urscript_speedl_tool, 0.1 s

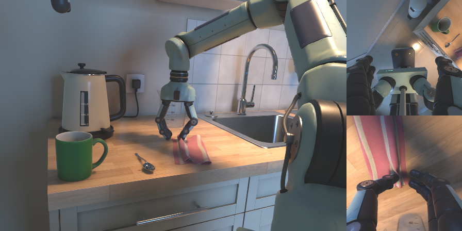R 24 262 868, 0 100 0, -99 0 13, 24, tips 0 -24 176, 15 23 178, -15 22 178. L -192 -65 308, 0 100 0, 35 0 94, 152, tips 0 92 177, 15 -91 178, -15 -91 178. Camera 290, 1 23 97, 100 -6 0

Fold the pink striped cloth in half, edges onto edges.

speedl(in_tool([0.036, 0.040, 0.004, 0.00, 0.00, 0.00]), a=5) # right
rq_move(213) # right
set_thumb([0.000, 0.000, 0.000]) # right
set_index([0.000, 0.000, 0.000]) # right
set_middle([0.000, 0.000, 0.000]) # right
speedl(in_tool([0.000, 0.000, 0.000, 0.00, 0.00, 0.00]), a=5) # left
rq_move(0) # left
set_thumb([0.000, 0.000, 0.000]) # left
set_index([0.000, 0.000, 0.000]) # left
set_middle([0.000, 0.000, 0.000]) # left
